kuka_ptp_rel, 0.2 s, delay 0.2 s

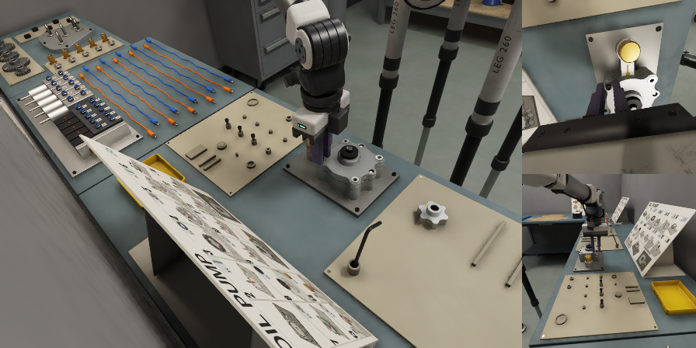R joints 43 109 -97 124 -77 74 151, 617 129 68, 0 0 -100, -95 -30 0, 15. Torso joints 574. Base. Camera 923 521 527, -28 -65 -71, -85 51 -13

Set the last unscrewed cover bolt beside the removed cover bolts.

PTP_REL {A1 0.00, A2 0.01, A3 0.00, A4 0.01, A5 -0.08, A6 -0.07, A7 0.11}
GRIP(6.5)
